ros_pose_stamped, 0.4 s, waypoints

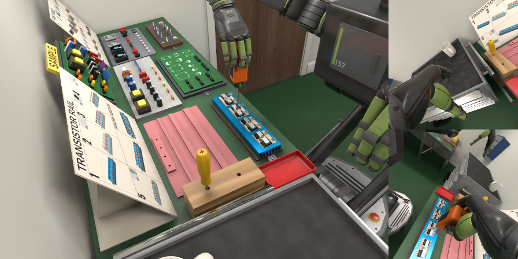R 387 -161 1022, -3 2 -100, 20 98 2, 35, tips 17 22 124, 22 73 126, 4 72 125, -12 62 121, -27 67 109. L 457 288 1124, 0 0 -100, -100 0 0, 96, tips 15 12 123, 21 -106 124, 4 -106 125, -13 -107 122, -28 -104 102. Base. Camera 814 425 1431, -30 -67 -68, -87 49 -10
right_pose: {position: {x: 0.3870, y: -0.1607, z: 1.0221}, orientation: {x: -0.101, y: -0.995, z: -0.009, w: 0.016}}
right_gripper: {position: 0.0353}
right_thumb: {thumb_x: 0.0173, thumb_y: 0.0220, thumb_z: 0.1240}
right_index: {index_x: 0.0220, index_y: 0.0727, index_z: 0.1255}
right_middle: {middle_x: 0.0043, middle_y: 0.0719, middle_z: 0.1250}
right_ring: {ring_x: -0.0123, ring_y: 0.0622, ring_z: 0.1206}
right_little: {little_x: -0.0271, little_y: 0.0672, little_z: 0.1090}
left_pose: {position: {x: 0.4573, y: 0.2885, z: 1.1240}, orientation: {x: 0.707, y: -0.707, z: 0.000, w: 0.001}}
left_gripper: {position: 0.0960}
left_thumb: {thumb_x: 0.0150, thumb_y: 0.0120, thumb_z: 0.1231}
left_index: {index_x: 0.0211, index_y: -0.1056, index_z: 0.1242}
left_middle: {middle_x: 0.0040, middle_y: -0.1062, middle_z: 0.1253}
left_ring: {ring_x: -0.0126, ring_y: -0.1069, ring_z: 0.1215}
left_little: {little_x: -0.0281, little_y: -0.1044, little_z: 0.1022}
base: {forward: 0.0000, left: 0.0000, turn_left: 0.000}

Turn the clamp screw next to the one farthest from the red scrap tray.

right_pose: {position: {x: 0.3881, y: -0.1626, z: 1.0183}, orientation: {x: 0.067, y: -0.997, z: -0.005, w: 0.022}}
right_gripper: {position: 0.0202}
right_thumb: {thumb_x: 0.0078, thumb_y: 0.0614, thumb_z: 0.1079}
right_index: {index_x: 0.0206, index_y: 0.0481, index_z: 0.1177}
right_middle: {middle_x: 0.0046, middle_y: 0.0566, middle_z: 0.1196}
right_ring: {ring_x: -0.0113, ring_y: 0.0622, ring_z: 0.1206}
right_little: {little_x: -0.0270, little_y: 0.0671, little_z: 0.1090}
left_pose: {position: {x: 0.4574, y: 0.2882, z: 1.1241}, orientation: {x: 0.707, y: -0.707, z: 0.000, w: 0.001}}
